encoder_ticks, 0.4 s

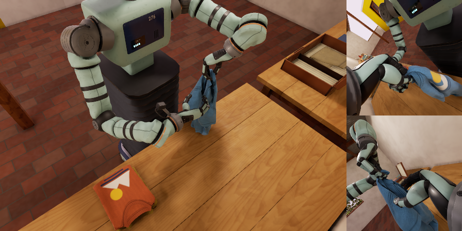R joints 23 14 -7 102 122 -88 56, 398 -25 1122, -57 82 -4, 82 57 0, 36, tips 13 15 104, 18 64 105, 4 64 105. L joints 69 31 -31 95 152 -129 -1, 393 41 1182, 0 0 -100, 57 82 0, 0, tips 15 -29 106, 18 -42 106, 4 -40 105. Torso joints 343. Base. Camera 755 -451 1713, -47 41 -78, 66 75 0
2314,2202,1972,3207,3442,1052,2682,36,13,15,104,18,64,105,4,64,105,2836,2399,1691,3124,3774,577,2037,0,15,-29,106,18,-42,106,4,-40,105,343,0,0,2048

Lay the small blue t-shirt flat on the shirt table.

2302,2198,1962,3240,3424,1065,2697,36,13,15,104,18,64,105,4,64,105,2837,2399,1690,3124,3774,576,2037,0,18,-66,86,14,-19,93,4,-30,99,343,0,0,2048
